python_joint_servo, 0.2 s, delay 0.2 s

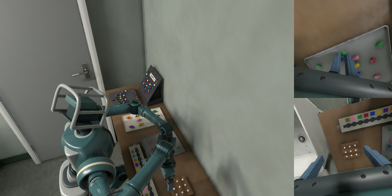R joints -10 124 30 112 -53 92 -146, 353 -326 237, 0 0 -100, 0 100 0, 110. L joints 84 3 -83 74 -98 95 -55, 476 -55 34, 0 -1 -100, -81 58 -1, 13. Torso joints 252. Base. Camera 157 -792 1124, 21 75 -63, 95 -31 -5
right.servo_j([-0.170, 2.156, 0.519, 1.954, -0.923, 1.610, -2.540])
right.gripper.move(0.110)
left.servo_j([1.468, 0.044, -1.444, 1.295, -1.705, 1.653, -0.954])
left.gripper.move(0.013)
torso.move(0.252)
base.move(0.000, 0.000, 0.000)

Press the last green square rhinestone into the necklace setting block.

right.servo_j([-0.169, 2.156, 0.520, 1.955, -0.923, 1.610, -2.539])
left.servo_j([1.483, 0.068, -1.431, 1.330, -1.690, 1.672, -0.926])
left.gripper.move(0.000)
